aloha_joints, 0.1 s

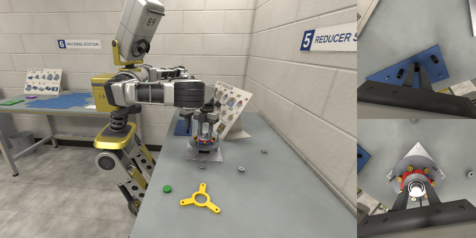R joints 98 34 -104 109 -87 79 19, 403 -108 102, 0 0 -100, 81 -58 0, 41. L joints 90 42 -109 124 -102 74 40, 333 134 35, 0 0 -100, -70 -71 0, 13. Torso joints 381. Base. Camera 275 -854 485, 0 93 -38, 100 0 1
[1.563, 0.726, -1.908, 2.162, -1.772, 1.296, 0.691, 0.12, 1.705, 0.598, -1.814, 1.906, -1.519, 1.378, 0.337, 0.37, 0.381, 0.000, 0.000, 0.000]

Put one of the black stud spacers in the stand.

[1.561, 0.726, -1.909, 2.161, -1.773, 1.294, 0.689, 0.05, 1.702, 0.597, -1.816, 1.905, -1.523, 1.375, 0.338, 0.50, 0.381, 0.000, 0.000, 0.000]
